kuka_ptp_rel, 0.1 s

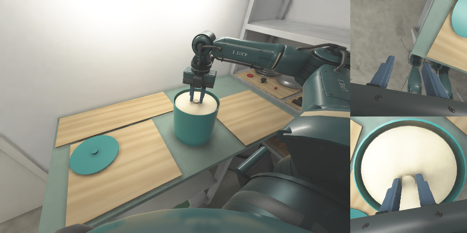R joints 99 72 -95 102 -87 93 -97, 437 -390 192, 2 0 -100, -80 -59 -1, 28. L joints 108 59 -89 107 -76 103 -130, 421 274 282, 0 0 -100, 0 -100 0, 50. Torso joints 368. Base. Head -35 42. Camera 98 -48 523, 61 -43 -67, -57 -82 0

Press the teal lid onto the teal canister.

R: PTP_REL {A1 0.50, A2 -1.31, A3 0.53, A4 -0.12, A5 0.60, A6 0.96, A7 0.26}
L: PTP_REL {A1 -0.03, A2 -0.05, A3 -0.02, A4 -0.09, A5 -0.02, A6 -0.01, A7 -0.04}
